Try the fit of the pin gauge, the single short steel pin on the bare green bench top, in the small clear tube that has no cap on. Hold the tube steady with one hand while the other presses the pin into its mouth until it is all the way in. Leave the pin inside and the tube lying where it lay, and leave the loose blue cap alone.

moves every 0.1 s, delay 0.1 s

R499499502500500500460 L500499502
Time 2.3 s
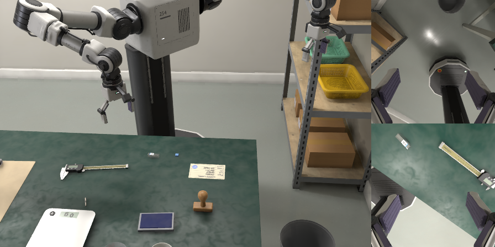C535 R431689539500600500422500438096e364605570 L614665594500600500422500438096e567586653

R498501498500501500500
R495504492500502500500
R489510482499504500500 L500500501
R483515471499507500500
R479520464500509500500
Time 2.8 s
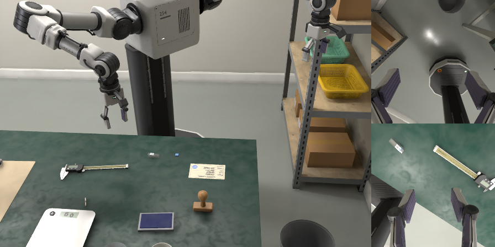C535 R429691535501600500420500440056e364608569 L614665594500600500422500438096e567586653

R478521460500509501500
R478522459499509501500
R478521459498510501500
R477522458498510500500
R477522458499510500500
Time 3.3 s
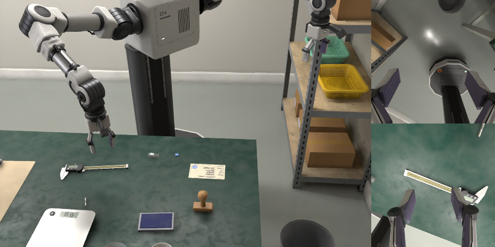C535 R417704512500600501410501455056e371609563 L614666594500600500422500438096e567586653

R478523458499510501500
R479524459498509501500
R482527464498508501500
R484531470498508500500
R488529477498506500500
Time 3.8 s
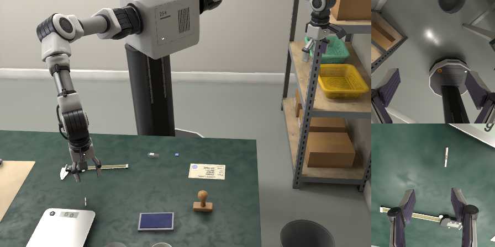C535 R407718491500600501405500470056e389613552 L614666594500600500422500438096e567586653

R492522485
R497512493
R499504498
hold
hold
